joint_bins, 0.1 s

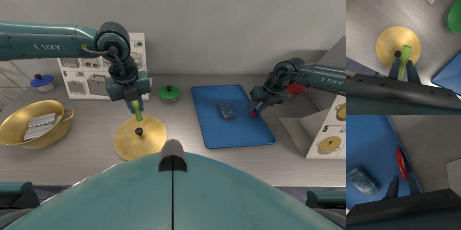R joints 93 63 -109 92 -89 74 -142, 472 -376 38, 0 0 -100, -16 -99 0, 24. L joints 105 39 -101 117 -80 84 -83, 384 122 153, 0 0 -100, 35 -94 0, 20. Torso joints 402. Base. Head 0 52. Camera 104 0 473, 62 0 -79, 0 -100 0

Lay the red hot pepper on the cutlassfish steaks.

127 128 128 128 128 127 128 56 128 128 128 128 128 128 128 40 128 128 128 128 128 128
